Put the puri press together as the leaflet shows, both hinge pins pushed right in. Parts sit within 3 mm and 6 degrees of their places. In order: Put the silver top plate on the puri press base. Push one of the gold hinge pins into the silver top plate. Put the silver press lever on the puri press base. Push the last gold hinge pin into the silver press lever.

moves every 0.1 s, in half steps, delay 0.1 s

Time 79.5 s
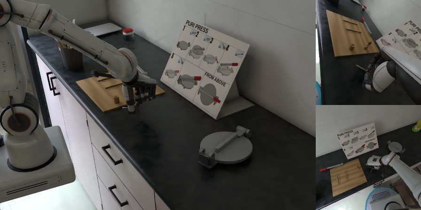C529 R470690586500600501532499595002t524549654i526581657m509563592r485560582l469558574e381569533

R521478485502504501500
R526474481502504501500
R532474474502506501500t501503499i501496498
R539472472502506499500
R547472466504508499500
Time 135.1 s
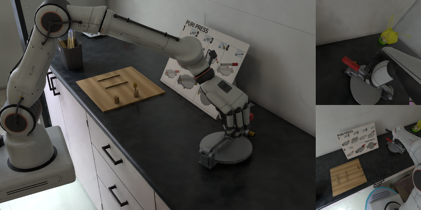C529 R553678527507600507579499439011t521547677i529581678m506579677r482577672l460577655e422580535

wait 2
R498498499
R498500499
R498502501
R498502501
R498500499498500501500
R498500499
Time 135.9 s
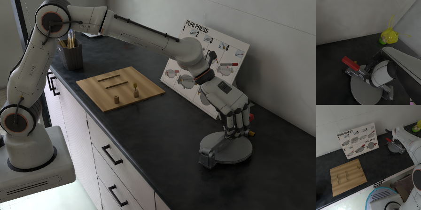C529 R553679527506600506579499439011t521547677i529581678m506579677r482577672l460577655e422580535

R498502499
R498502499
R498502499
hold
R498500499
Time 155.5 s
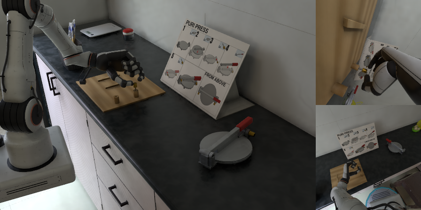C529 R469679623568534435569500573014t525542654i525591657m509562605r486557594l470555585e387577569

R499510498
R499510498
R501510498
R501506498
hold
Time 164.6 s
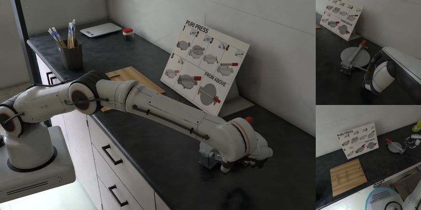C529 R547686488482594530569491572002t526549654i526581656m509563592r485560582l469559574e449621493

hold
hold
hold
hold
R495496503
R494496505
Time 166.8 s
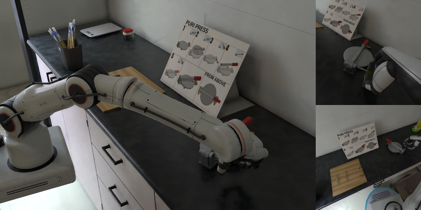C529 R544688490481594529568491573002t525549654i526581656m509563592r485560582l469559574e448617494

R493496504
R494496505
R494498505
R493498504
R493496504
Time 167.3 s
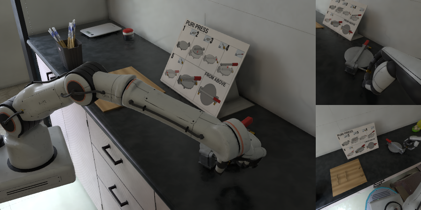C529 R543688491481594529568491573002t525549654i526581656m509563592r485560582l469559574e447615495

R493498504
R494498507
R494498507
R494498505
R494498505
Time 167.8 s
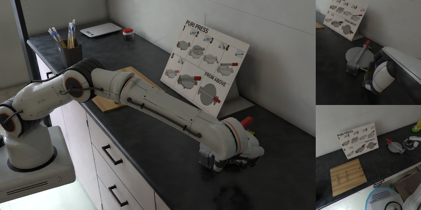C529 R542688492481594529568491573002t525549654i526581656m509563592r485560582l469559574e446613496

R494496505
R493496504
R492498506
hold
hold
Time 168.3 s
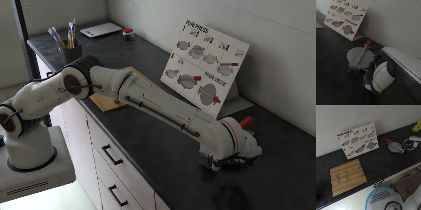C529 R541688493481594529568491573002t525549654i526581656m509563592r485560582l469559574e445611496

hold
hold
hold
R495496503
R494496505
R494496505
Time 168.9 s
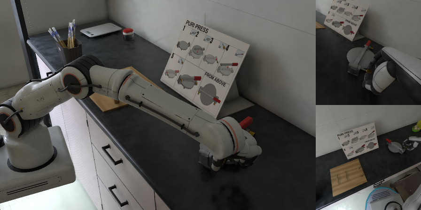C529 R540688494481594529568491573002t525549654i526581656m509563592r485560582l469559574e444611496

R494498505
R493498504
R493498504
R494498505
R494498505
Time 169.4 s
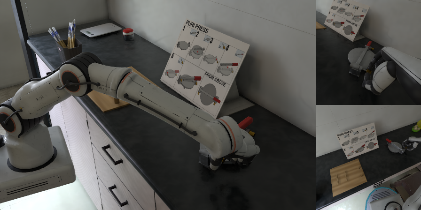C529 R539688495481594529568491573002t525549654i526581656m509563592r485560582l469559574e444609497

R494496505
R493496504
R492498506
R494498507
R494498507
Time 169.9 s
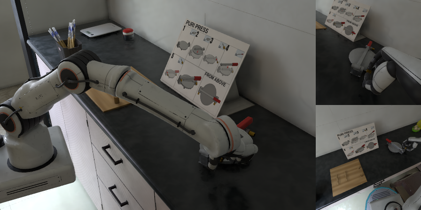C529 R538688496481594529568491573002t525549654i526581656m509563592r485560582l469559574e443607498

R494496505t499503499i501496498
R493496504
R492498506
R494498507
R494498505
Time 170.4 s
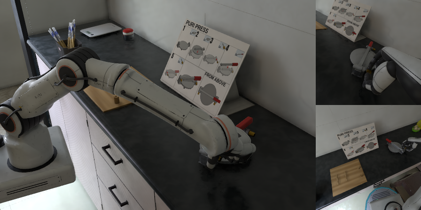C529 R537688497481594529568491573002t524549654i526581656m509563592r485560582l469559574e442606498

R493498504
R493498504
hold
R495498503
hold
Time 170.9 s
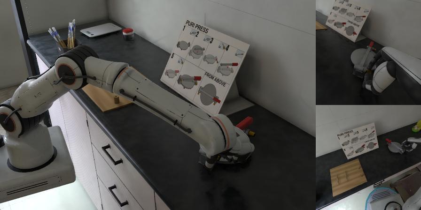C529 R536688497481594529568491573002t524549654i526581656m509563592r485560582l469559574e441605499

R497496503
R497496503
hold
R495498503
hold
Rt501502500i500497499
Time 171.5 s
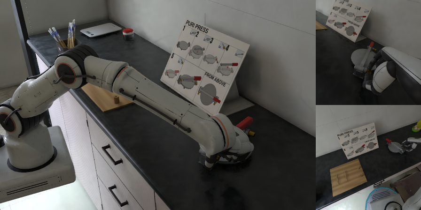C529 R536688498481594529568491573002t524549654i526581656m509563592r485560582l469559574e441604499

R495498503
hold
R498498501t502503499
hold
hold
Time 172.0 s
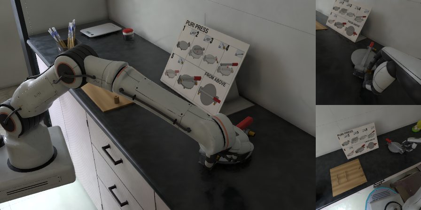C529 R536688498481594529568491573002t524549654i526581657m509563592r485560582l469559574e441604499

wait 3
Rt501502499i500498499
Rt500501500i500499500
Rt500499500i500501500
Rt500498500i500502500
Rt501497500i500503500
Rt500497500
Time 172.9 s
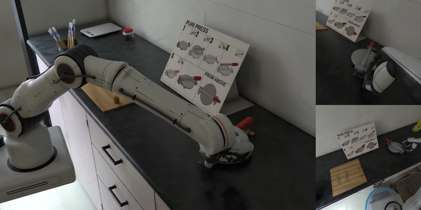C529 R536688498481594529568491573006t524546654i526583657m509563592r485560582l469559574e441604499

Rt500493500i499508500m500499505r500499503l500498503
Rt500495500m500499508l500498505
Rt500498500m500499510r500498508l500500505
Rm500500508l501499506
Rr500499506l501498504
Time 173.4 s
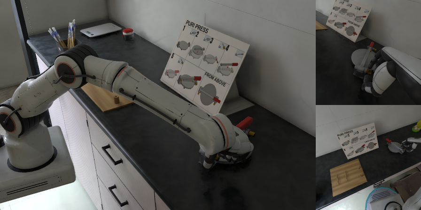C529 R536688498481594529568491573014t524542654i525592657m509562603r486557590l469557581e441604499

Rm500500503l501498504
Rr500500503
Rl501500502
hold
Rr500500501
hold
R498496501t501499501i500501500
R498490501
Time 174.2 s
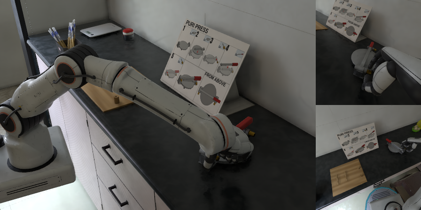C529 R536688498481594529568491573014t524542654i525592657m509561605r486557594l470556585e441604499

R498482501t500498500
R498470499i500501500
R498460499i499502500
R498448499t500499500
R494440505t500498500
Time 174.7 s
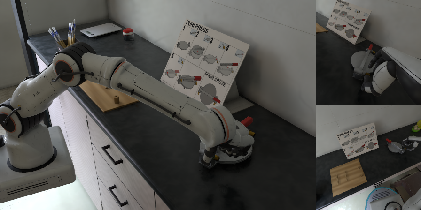C529 R536678498481594529568491573017t524540654i524594657m509562605r486557594l470556585e440602500

R488438511497500497500
R480444517495502494500i500501499
R472450523491504493500
R468456526490506493500t500499500i500502500
R465460527490504491500t500499500
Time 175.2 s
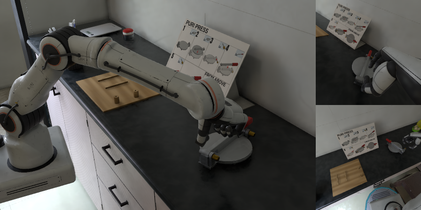C529 R530664503488597523570492571020t524538654i524596656m509562605r486557594l470556585e429590507

R465462529491504489500t500498500i500502500
R465466529490504491500
R465466529490504491500t500498500
R464466531490506491500
R466468530490506491500t500498500i500501500
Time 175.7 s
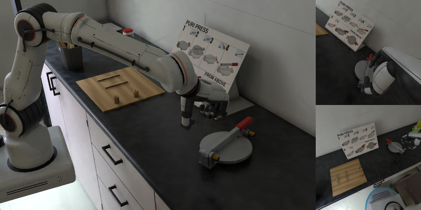C529 R522656510498599515573491568023t524535654i524597656m509562605r486557594l470556585e411577517

R467470528490504491500
R471474527490504491500i500502500
R476478520491502493500
R482484513495502496500t499499500i499502500
R487490509497502497500
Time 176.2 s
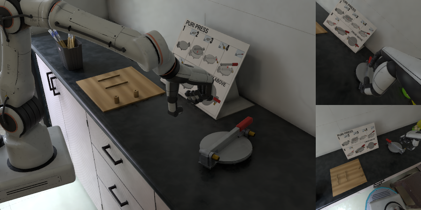C529 R516650515505600507575492566025t524534654i524600656m509562605r486557594l470556585e397571525

R492494506t500499500
R497496503
hold
hold
hold
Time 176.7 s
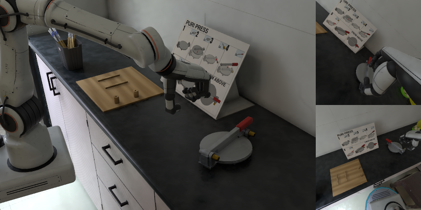C529 R515649516506600506575492566027t524533654i523600656m509562605r486557594l470556585e396571526

hold
hold
R498500499
hold
hold
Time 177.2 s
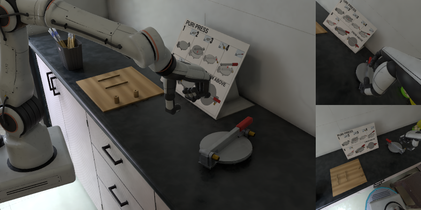C529 R515650516506600506575492566027t524533654i523600656m509562605r486557594l470556585e396571526

hold
hold
hold
hold
hold
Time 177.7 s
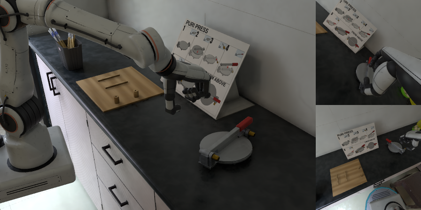C529 R515650516506600506575492566027t524533654i523600656m509562605r486557594l470556585e396571526

done
